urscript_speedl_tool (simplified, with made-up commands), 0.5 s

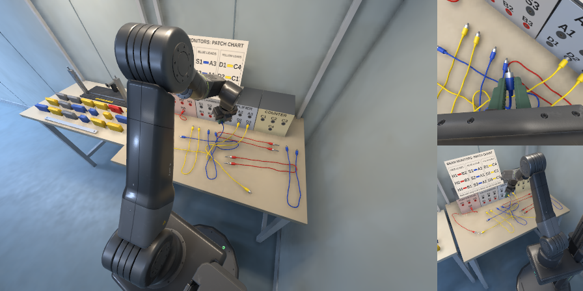R 14 539 621, -16 93 34, 91 0 42, 13. Base. Head -57 50. Camera 1531, 0 77 64, 100 0 0

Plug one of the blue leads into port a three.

speedl(in_tool([-0.025, 0.206, -0.068, -0.39, 0.04, 0.92]), a=5)
rq_move(255)
set_base([0.000, 0.000, 0.000])
set_head([0.00, 0.00])
